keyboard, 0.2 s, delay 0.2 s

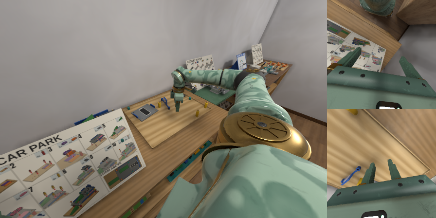R 87 424 547, 1 100 0, -3 0 -100, 36. L -320 280 -24, 1 100 0, -58 1 -81, 110. Base. Head -54 39. Camera 543, 0 62 78, 100 0 0

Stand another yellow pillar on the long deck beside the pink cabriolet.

R> d50 f6 w16 e4
